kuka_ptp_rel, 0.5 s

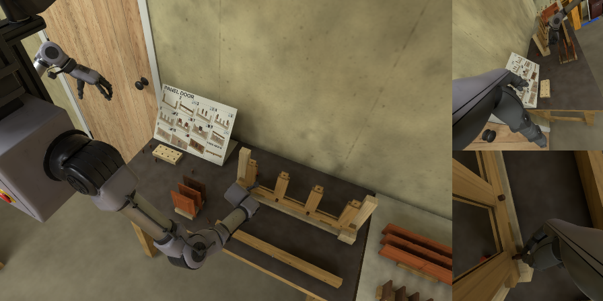R joints -1 36 71 -134 45 -57, 495 -434 67, 78 39 -48, -24 -53 -82, 0, tips 14 45 123, 21 54 124, 5 44 73, -11 40 65, -27 38 58. L joints 22 41 107 -107 96 143, 440 260 374, 0 1 -100, -50 87 1, 96, tips 15 12 123, 26 -105 124, 5 -106 125, -16 -106 122, -40 -102 103. Torso joints 730. Base. Camera -194 -656 1141, 60 28 -74, 45 -89 2

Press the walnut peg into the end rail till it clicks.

R: PTP_REL {A1 3.36, A2 -1.24, A3 -3.07, A4 -0.64, A5 0.66, A6 -1.72}
R: SET_thumb({thumb_x 0.2, thumb_y 2.5, thumb_z 0.1})
R: SET_index({index_x -0.9, index_y -2.4, index_z -0.9})
R: SET_middle({middle_x 0.0, middle_y -0.1, middle_z -1.5})
R: SET_ring({ring_x 0.2, ring_y 0.4, ring_z -2.0})
R: SET_little({little_x -0.3, little_y 0.3, little_z -1.5})
L: PTP_REL {A1 0.29, A2 -0.20, A3 -0.21, A4 -0.16, A5 0.15, A6 -0.11}
